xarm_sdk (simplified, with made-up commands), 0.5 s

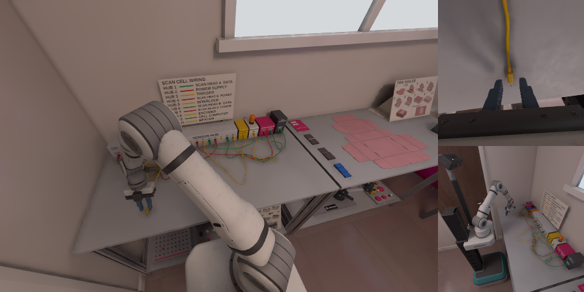R 381 384 34, -34 3 -94, -10 -100 0, 28. Base. Camera 4 132 727, 70 -16 -70, -22 -97 0
arm.set_servo_cartesian([381.3, 384.5, 33.8, 179.9, 20.0, -5.6])
arm.set_gripper_position(215)
base.move(0.0, 0.0, 0.0)

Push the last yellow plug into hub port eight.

arm.set_servo_cartesian([380.8, 384.7, 16.0, 179.9, 20.0, -5.6])
